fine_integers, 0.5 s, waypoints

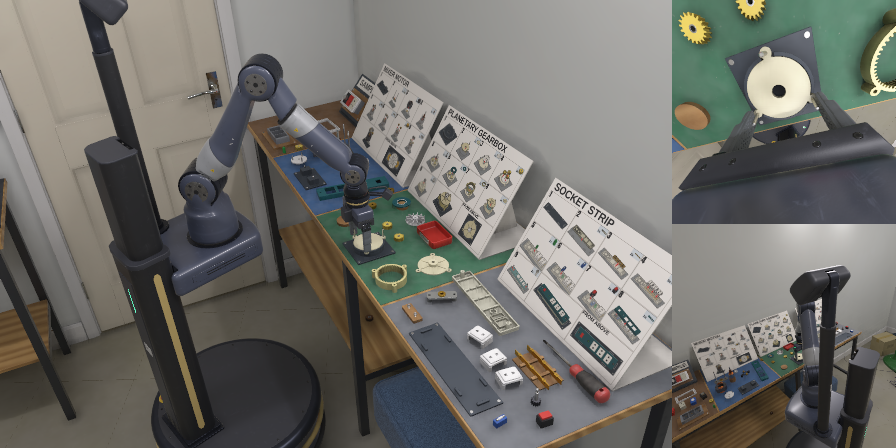R 343 -323 43, 1 0 -100, -31 -95 0, 86. Base. Camera -596 -1481 1088, 50 67 -55, 77 -64 -8
34262,-32310,4286,-30990,4925,-87,8583,0,0,0

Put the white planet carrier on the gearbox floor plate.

34254,-32296,4241,-30991,4922,-93,10383,0,2,0
